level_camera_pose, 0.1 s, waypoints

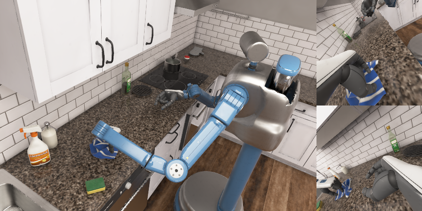R 117 952 1391, -59 42 -69, -76 0 65, 18, tips 21 39 177, 30 95 178, 1 61 105, -16 57 94, -31 56 85. L -160 1084 1080, 0 100 3, -20 3 -98, 26, tips 22 -33 176, 22 -100 178, 9 -62 105, -14 -57 94, -30 -55 85. Camera 2037, 6 56 82, 99 -11 0
R529738598441542431424500565018t500500500i500500500m500500500r500500500l500500500 L460771520500600503480503402026t500500500i500500500m500500500r500500500l500500500

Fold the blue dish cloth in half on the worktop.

Rt501500501i498500500m500501501l501500499 L460771520501600503480504402026m500500499l501500500
